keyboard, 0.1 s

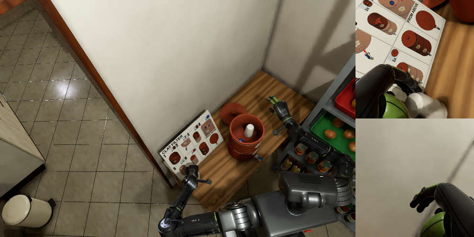R 397 1328 775, -30 58 76, -21 -82 54, 55, tips 15 12 125, 24 82 126, 6 82 125, -10 40 66, -21 39 60. L -80 1539 416, 0 100 0, -5 0 -100, 39, tips 14 -17 124, 24 -71 126, 6 -71 125, -10 -40 61, -21 -40 56. Base. Camera 1645, -11 88 47, 99 13 0

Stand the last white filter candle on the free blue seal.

L> r9 x15 thumb 1 -2 -1 index -1 0 -1 little -1 -1 -1
